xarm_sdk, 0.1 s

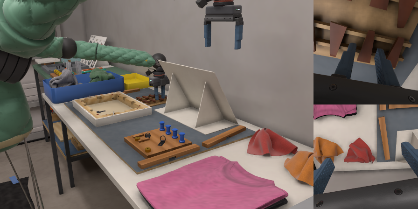R 703 -458 409, 0 0 -100, 0 100 0, 110. L 976 193 42, 0 0 -100, 99 -11 0, 32. Base. Camera -107 -1094 530, 60 74 -30, 76 -64 -4
right.set_servo_cartesian([703.4, -457.9, 409.2, 179.9, -0.1, -180.0])
right.set_gripper_position(850)
left.set_servo_cartesian([976.3, 192.9, 42.1, 179.9, 0.1, 84.0])
left.set_gripper_position(245)
base.move(0.0, 0.0, 0.0)

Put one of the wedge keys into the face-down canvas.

right.set_servo_cartesian([703.5, -458.1, 409.2, 179.9, -0.1, -180.0])
left.set_servo_cartesian([976.6, 192.7, 42.2, 179.8, 0.1, 83.9])
left.set_gripper_position(0)
base.move(0.0, -0.2, 0.0)
